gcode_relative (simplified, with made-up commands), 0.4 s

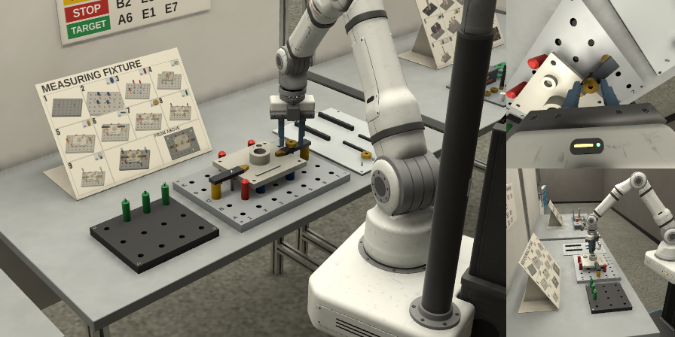R 490 -283 93, 0 1 -100, -81 -59 0, 38. Camera -390 1185 949, 49 -72 -48, -83 -56 0

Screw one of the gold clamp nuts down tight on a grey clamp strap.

G91 G1 X0.2 Y0.0 Z0.4 A0.0 B0.0 C0.2 S0.0
